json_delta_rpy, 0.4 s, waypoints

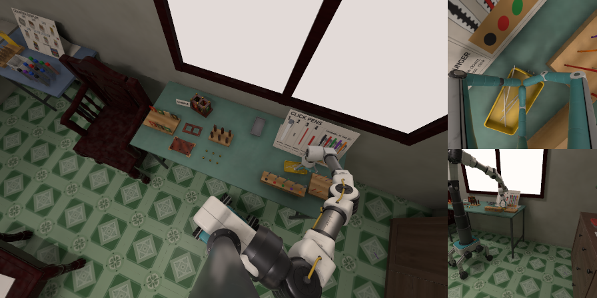R 631 -164 760, 8 -14 -99, -87 -49 0, 5, tips 0 -10 167, 8 4 167, -8 4 167. Base. Head 39 69. Camera 20 29 2038, 28 23 -93, 63 -78 0

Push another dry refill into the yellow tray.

{"arm": {"position": {"x": 0.5, "y": -0.1, "z": 6.3}, "rotation": {"roll": 0.1, "pitch": 0.1, "yaw": -1.0}, "grip": 0.11, "thumb": {"thumb_x": 0.0, "thumb_y": -8.8, "thumb_z": 0.3}, "index": {"index_x": 8.0, "index_y": 5.0, "index_z": 0.2}, "middle": {"middle_x": -8.0, "middle_y": 4.8, "middle_z": 0.0}}, "base": {"forward": 0.0, "left": 0.1, "turn_left": 0.0}}
